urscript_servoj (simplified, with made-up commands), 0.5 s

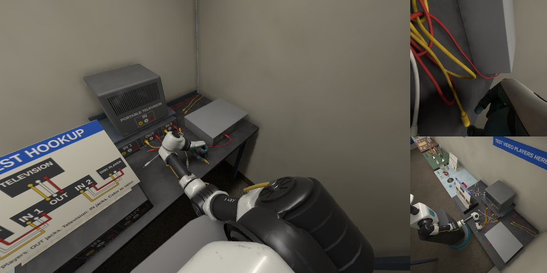R joints 26 -3 68 -52 -109 52, 413 -329 36, -58 -17 -80, 28 -96 0, 11, tips 15 29 124, 15 65 125, 7 44 74, -10 40 66, -21 39 60. Torso joints 369. Base. Head -38 45. Camera 67 -53 671, 54 -43 -72, -62 -79 1
servoj([0.4524, -0.0528, 1.1855, -0.9024, -1.9101, 0.9063])
rq_move(227)
set_thumb([0.015, 0.029, 0.124])
set_index([0.015, 0.065, 0.125])
set_middle([0.007, 0.044, 0.074])
set_ring([-0.010, 0.040, 0.066])
set_little([-0.021, 0.039, 0.060])
set_torso([0.369])
set_base([0.000, 0.000, 0.0000])
set_head([-0.6668, 0.7897])

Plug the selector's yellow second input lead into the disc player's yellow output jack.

servoj([0.4619, -0.0482, 1.0821, -0.8760, -1.8974, 0.9777])
rq_move(226)
set_thumb([0.015, 0.030, 0.124])
set_middle([0.006, 0.044, 0.075])
set_base([0.000, 0.000, 0.0002])
